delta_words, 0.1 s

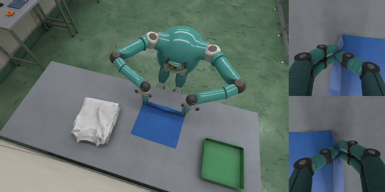R 19 1154 575, 2 100 6, 32 -6 95, 0, tips 0 -5 143, 12 8 145, -12 8 145. L 312 1152 476, 2 100 5, -31 5 -95, 0, tips 0 5 143, 12 -7 145, -12 -7 145. Base. Camera 1218, 1 88 47, 100 -1 0

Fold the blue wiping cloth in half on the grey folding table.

R left 6 up 14 near 14 tipaway 1t500509496i500491497m500491497 L left 5 up 14 near 15 tipaway 0t500491496i500508497m500509496 B500500500
